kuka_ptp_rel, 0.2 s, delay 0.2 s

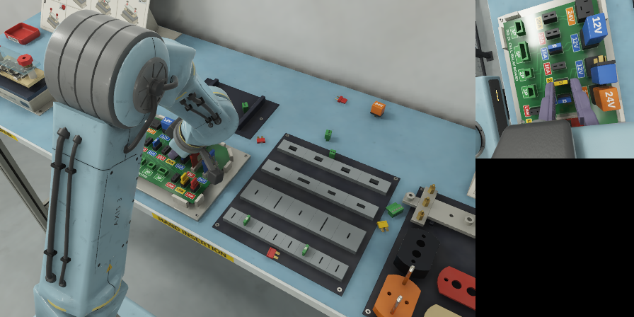R joints 10 21 17 127 37 47 -136, 445 141 45, 1 58 -81, 100 -1 0, 23. Torso joints 423. Camera 12 -327 703, 55 39 -74, 53 -84 -5

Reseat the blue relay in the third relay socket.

PTP_REL {A1 0.03, A2 -0.62, A3 -0.03, A4 -0.02, A5 -0.49, A6 0.61, A7 0.38}
